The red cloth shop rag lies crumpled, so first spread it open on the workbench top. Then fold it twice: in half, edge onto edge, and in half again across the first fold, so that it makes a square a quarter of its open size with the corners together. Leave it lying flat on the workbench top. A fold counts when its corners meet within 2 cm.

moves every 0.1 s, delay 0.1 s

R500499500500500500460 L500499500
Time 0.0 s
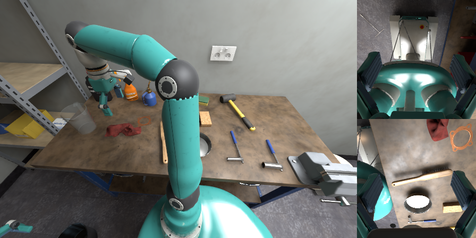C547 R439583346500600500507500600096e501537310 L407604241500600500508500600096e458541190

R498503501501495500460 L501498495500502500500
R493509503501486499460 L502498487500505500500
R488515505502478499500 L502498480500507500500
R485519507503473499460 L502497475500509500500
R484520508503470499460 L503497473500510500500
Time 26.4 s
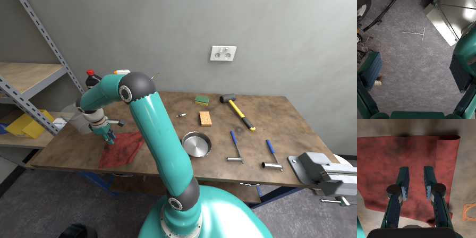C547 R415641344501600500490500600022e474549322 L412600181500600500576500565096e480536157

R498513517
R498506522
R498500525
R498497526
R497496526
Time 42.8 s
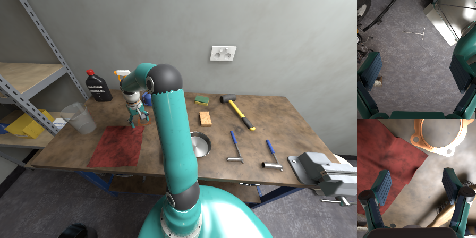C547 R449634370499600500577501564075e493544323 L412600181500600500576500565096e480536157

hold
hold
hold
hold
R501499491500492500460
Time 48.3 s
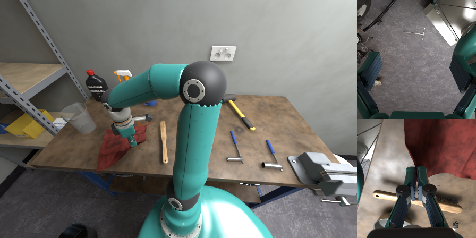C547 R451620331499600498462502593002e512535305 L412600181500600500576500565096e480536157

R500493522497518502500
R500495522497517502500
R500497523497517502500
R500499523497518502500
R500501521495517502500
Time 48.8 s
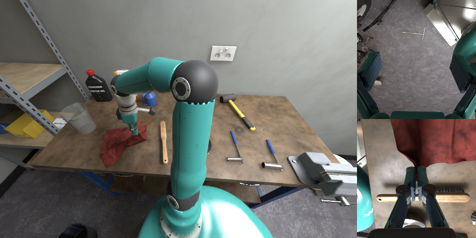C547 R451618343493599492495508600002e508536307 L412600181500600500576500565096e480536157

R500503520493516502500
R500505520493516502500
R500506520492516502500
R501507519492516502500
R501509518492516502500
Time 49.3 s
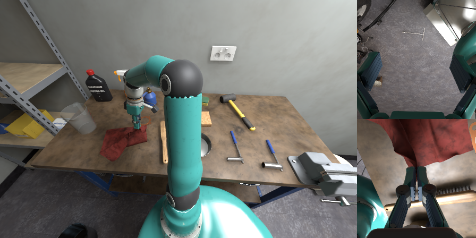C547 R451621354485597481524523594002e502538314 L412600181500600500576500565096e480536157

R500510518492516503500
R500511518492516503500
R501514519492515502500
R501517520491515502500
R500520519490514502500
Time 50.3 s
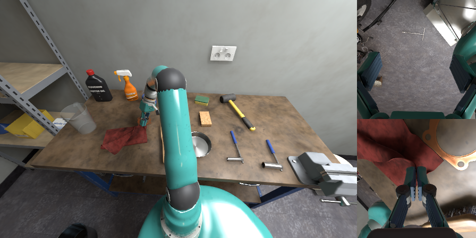C547 R451638371466587463559550563002e495553335 L412600181500600500576500565096e480536157

hold
hold
R501505506500496499500
R502511512500491499500
R502513512499491500500
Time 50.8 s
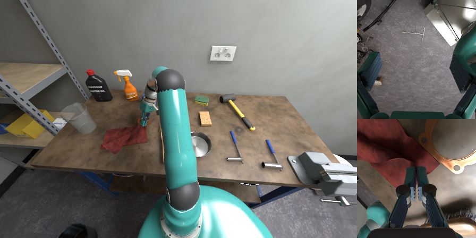C547 R451641374469587461555550567002e494556338 L412600181500600500576500565096e480536157

R501510510500493500500
R501504505500496500500
hold
hold
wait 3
R500498500
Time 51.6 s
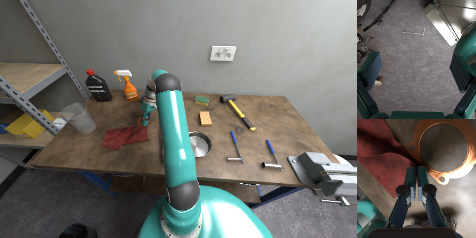C547 R451644376472587459551550570002e492560341 L412600181500600500576500565096e480536157

hold
hold
hold
R500499500500500500515
hold
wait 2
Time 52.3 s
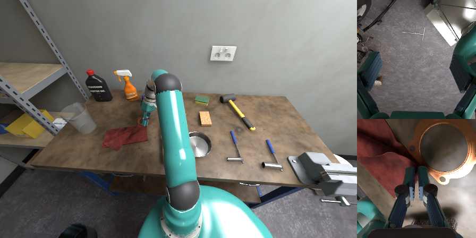C547 R451644376472587459551550570013e492560341 L412600181500600500576500565096e480536157

hold
hold
R501500501501500500500
R501499501503500499500
R501499501504499498500
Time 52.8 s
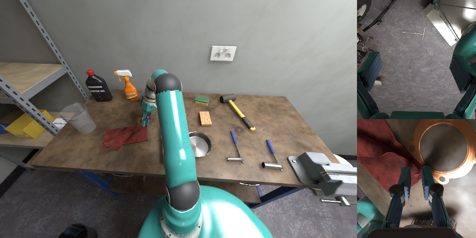C547 R451643376472588461551548571016e492559341 L412600181500600500576500565096e480536157

R501499501504499498500
R501499501503500498500
hold
hold
R498500498506500496500
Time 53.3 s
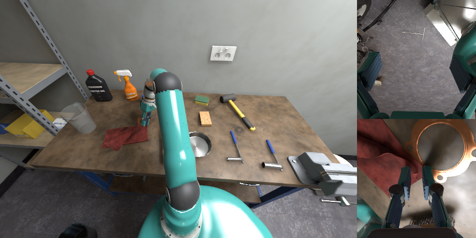C547 R452643377475590464552544574017e492558339 L412600181500600500576500565096e480536157

R497500497512500492500
R496500496514500490500
R497500496514500490500
R498501497514500490500
R499500499514500490500
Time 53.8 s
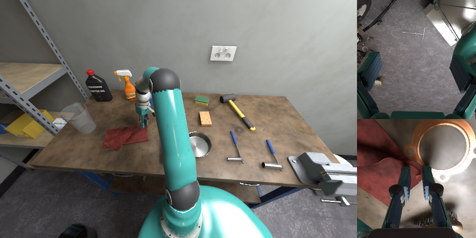C547 R450644375490598485556518581017e491552333 L412600181500600500576500565096e480536157

R502499503511500492500
R505498508508500495500
R507498510
R508498510501500499500
R508501510
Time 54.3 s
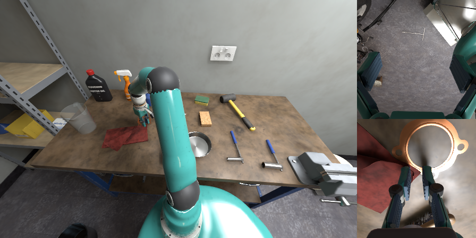C547 R452644379500600500557500582017e490549330 L412600181500600500576500565096e480536157

R507502509
R505497506
R503491503
R501487502
R500487501
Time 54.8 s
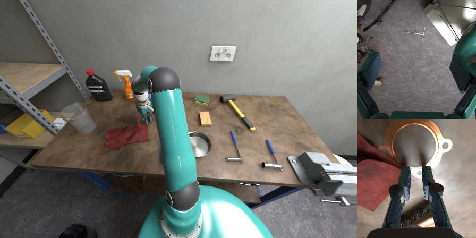C547 R455642382500600500558500582017e491549330 L412600181500600500576500565096e480536157

R500492500
hold
hold
hold
R496489493500500500513
R490478484
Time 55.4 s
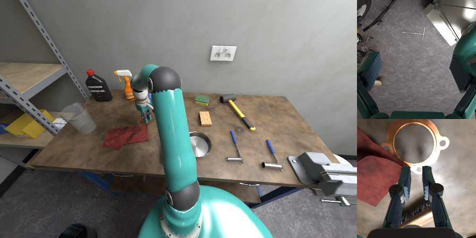C547 R454640381500600500558500582017e492548328 L412600181500600500576500565096e480536157

R484474475500498501500
R479476469500494501500
R475487464500487500500
R473498461500481500500
R473503460499479500500
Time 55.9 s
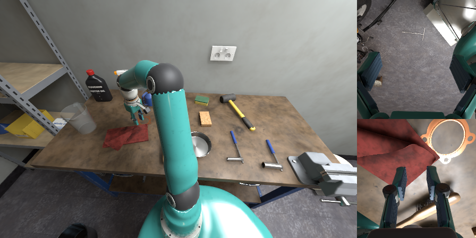C547 R443630365500600501545499589030e492543320 L412600181500600500576500565096e480536157

R473503460499479500500
R473504461499479500500
R474504462499480500500
R477504466500482500500
R480503471500485501500
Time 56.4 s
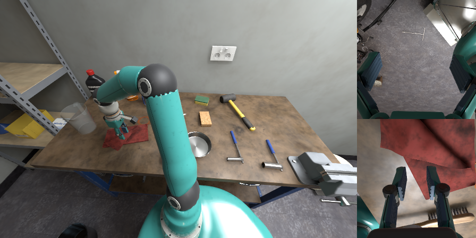C547 R429632344501600500508500600030e487542318 L412600181500600500576500565096e480536157

R484502477499488501500
R488501483499491500500
R494500490499495500500
hold
hold
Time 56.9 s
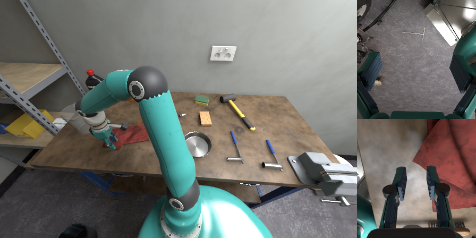C547 R422634334500600500490500600030e484543317 L412600181500600500576500565096e480536157

hold
R501509500500498500500
R502519500501497501500
R503522500501497501500
R502520500500498500500
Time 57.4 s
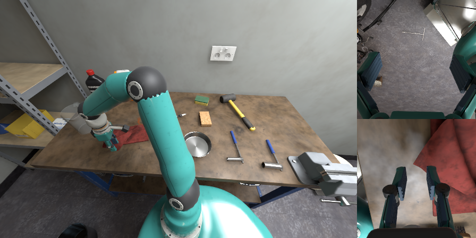C547 R423639334500600500488500599030e482544318 L412600181500600500576500565096e480536157

R501516500
R501511500
R501505500
hold
hold
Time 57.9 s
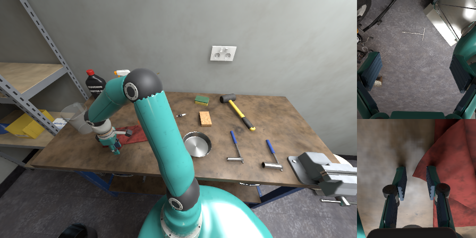C547 R423645335499600501486499599030e479545319 L412600181500600500576500565096e480536157

hold
R501502499499500500470
R501502498
R501502498
R501502497
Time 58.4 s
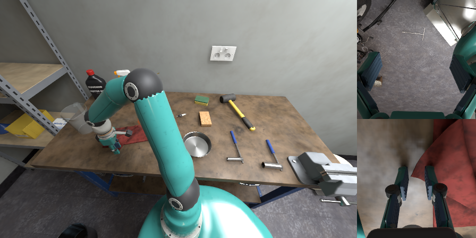C547 R423645334499600501486499599013e480545319 L412600181500600500576500565096e480536157

R501502497
hold
hold
R498487501
R496473504499500499500
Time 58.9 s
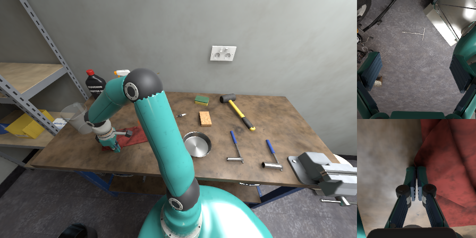C547 R423644334499600500486500599002e480545318 L412600181500600500576500565096e480536157

R492466510499495499500
R487467515499489499500
R483473518498486500500
R482480520497485501500
R482488522495484501500
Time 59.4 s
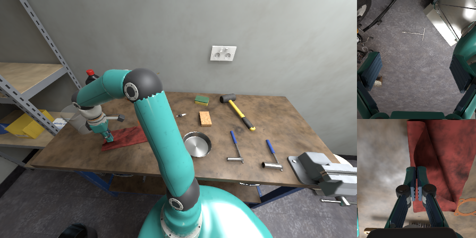C547 R415628342500600497468503595001e478546319 L412600181500600500576500565096e480536157

R482495523493483501500
R483501521491484502500
R485505518489486503500
R487508516489487504500
R487511516489487504500
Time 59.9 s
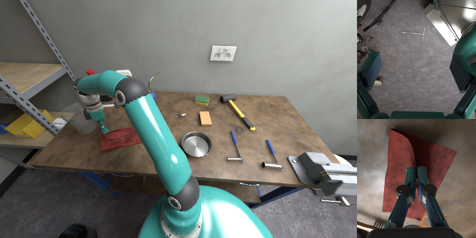C547 R406629353499598479442517580001e467558328 L412600181500600500576500565096e480536157

R487514516489488505500
R488517515489489506500
R491516513491491506500
R493514510494493506500
R497508505497496504500
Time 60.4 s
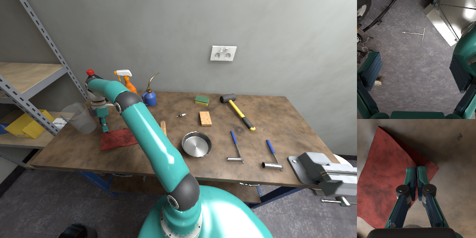C547 R400638360495592461426523563001e458576337 L412600181500600500576500565096e480536157

hold
R500498500
hold
hold
hold
R496504504499497499500
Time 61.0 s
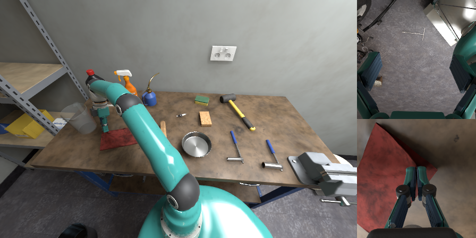C547 R400639361495592461425522562001e457577337 L412600181500600500576500565096e480536157

R493509508498495499500
R492512509497495499500
R495509506498496500500
R499504502
hold
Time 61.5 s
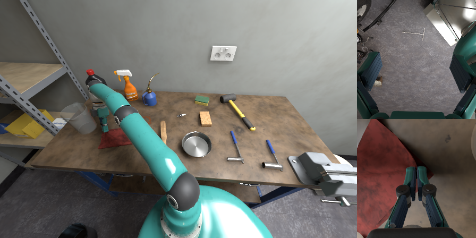C547 R397643364499591458421525556001e450594339 L412600181500600500576500565096e480536157

hold
hold
R500499500500500500515
hold
hold
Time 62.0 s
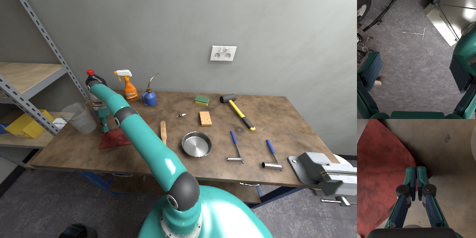C547 R397643364498591458421525556005e450594339 L412600181500600500576500565096e480536157

hold
R500499500
R498499501502501502500
R498499502504501503500
R500498501503501503500
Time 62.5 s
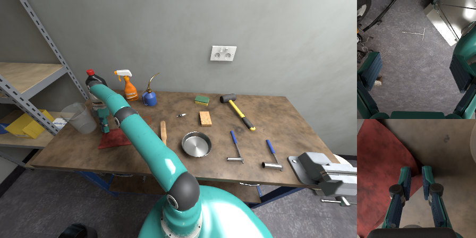C547 R396644365497591459421522557017e451590339 L412600181500600500576500565096e480536157

hold
hold
hold
R501492499503500501500
R503486497507500503500
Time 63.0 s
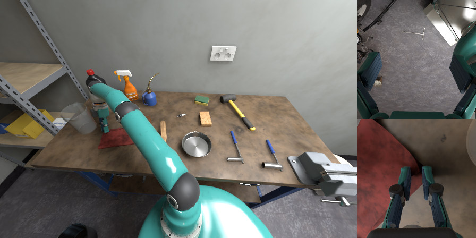C547 R396643365494592461421520558017e453585338 L412600181500600500576500565096e480536157

R506486493510501503500
R507489490511501503500
R507492489511501503500
R506493489510501502500
R504495493506500501500
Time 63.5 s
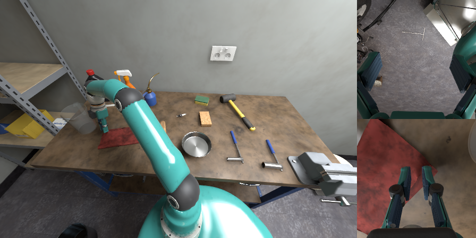C547 R399638360489597479421504562017e464563331 L412600181500600500576500565096e480536157

hold
hold
hold
R502498496500509498513
R503497493500518497500
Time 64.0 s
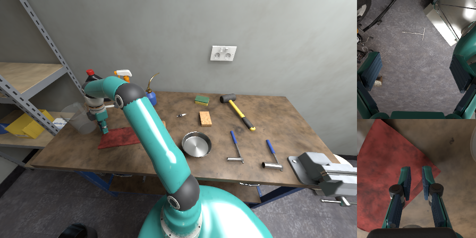C547 R400638359488598483422502563017e465562330 L412600181500600500576500565096e480536157

R504496491500524496500
R505495490501528495500
R505495489501530494500
R505495489500530494500
R505495488500530495500
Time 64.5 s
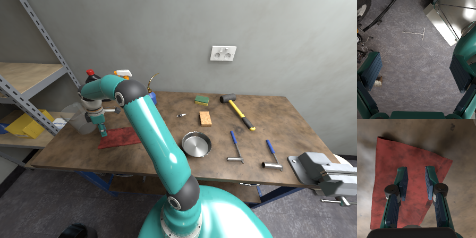C547 R402636354491599489462506592030e468556327 L412600181500600500576500565096e480536157

R504495488500531495500
R504496489500531495500
R504497489500530494500
R504498489500530495500
R503500489500531497500
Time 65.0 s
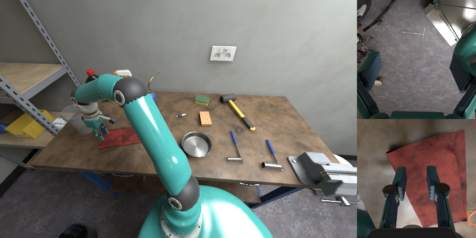C547 R404634347496600494520507598030e469553323 L412600181500600500576500565096e480536157

R503501490501531498500
R502501490501531498500
R502501490501531498500
R502502490500531498500
R502503491500530498500
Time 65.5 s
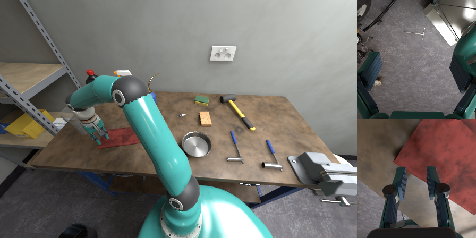C547 R405636342497600498571503570030e470551321 L412600181500600500576500565096e480536157

R501503491501529498500
R501503491501527498500
R501502492501524499500
R502501494500519499500
R502500496500514499500
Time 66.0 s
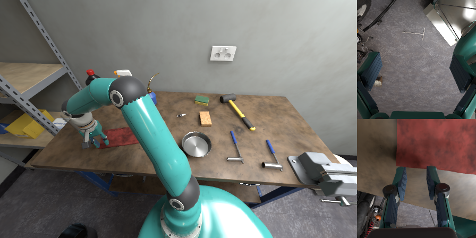C547 R405638337500600500596500527030e469550319 L412600181500600500576500565096e480536157

R501500498500508500500
hold
hold
R500503501
R500507502
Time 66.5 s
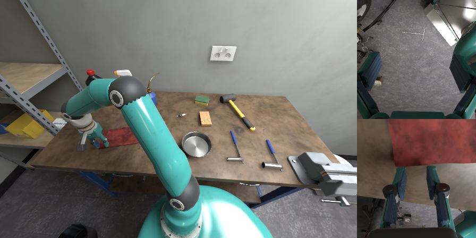C547 R406638336500600500599500517030e469550319 L412600181500600500576500565096e480536157

R500509502
R500509503
R500507505
R499505508
R498503509
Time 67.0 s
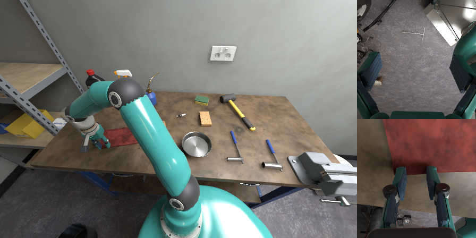C547 R405643338500600500599500517030e467553321 L412600181500600500576500565096e480536157

R499501509
R500500505
hold
hold
hold
R499499509
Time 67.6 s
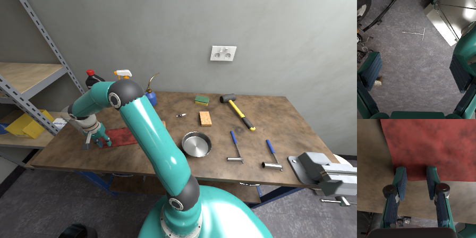C547 R405644341500600500599500517030e466554322 L412600181500600500576500565096e480536157

R497499518501499500500
R496499524
R495499527
R495499528
R495499528
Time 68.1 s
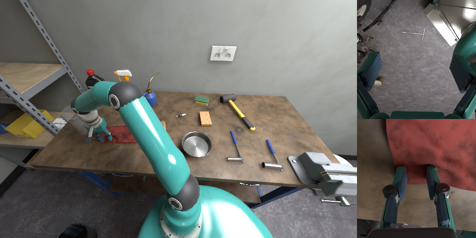C547 R403644353500600500598500518030e463559326 L412600181500600500576500565096e480536157

R496498528
R497495526
R499487520
R503480513
R514482506
